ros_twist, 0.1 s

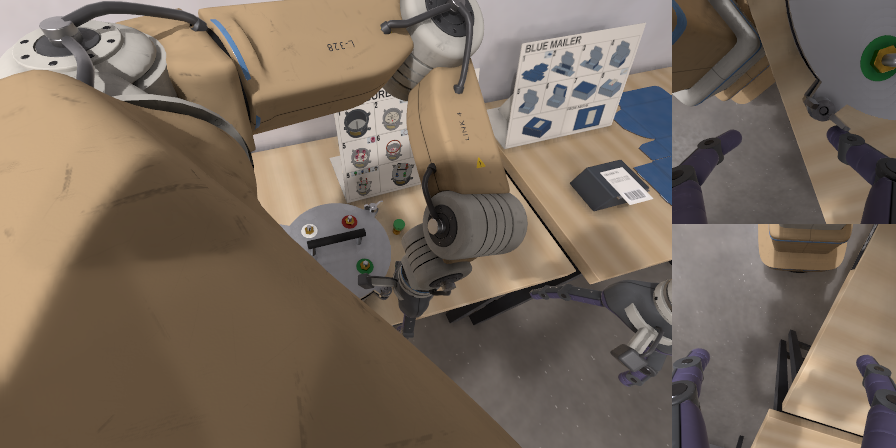R 399 -94 278, 0 0 -100, 0 100 0, 126, tips 0 -74 146, 0 74 147. L 235 104 178, 0 0 -100, 59 81 0, 75, tips 0 46 146, 0 -46 147. Base. Head 55 60. Camera 55 55 738, 28 41 -87, 82 -57 0

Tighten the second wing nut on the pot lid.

right_twist: {linear: {x: 0.000, y: 0.000, z: 0.000}, angular: {x: 0.00, y: 0.00, z: 0.00}}
right_gripper: {position: 0.126}
right_thumb: {thumb_x: 0.000, thumb_y: 0.000, thumb_z: 0.000}
right_index: {index_x: 0.000, index_y: 0.000, index_z: 0.000}
left_twist: {linear: {x: 0.000, y: 0.000, z: 0.040}, angular: {x: 0.00, y: 0.00, z: 0.00}}
left_gripper: {position: 0.054}
left_thumb: {thumb_x: 0.000, thumb_y: -0.020, thumb_z: 0.000}
left_index: {index_x: 0.000, index_y: 0.030, index_z: 0.000}
cmd_vel: {linear: {x: 0.000, y: 0.000}, angular: {z: 0.00}}
head: {pan: 0.00, tilt: 0.00}
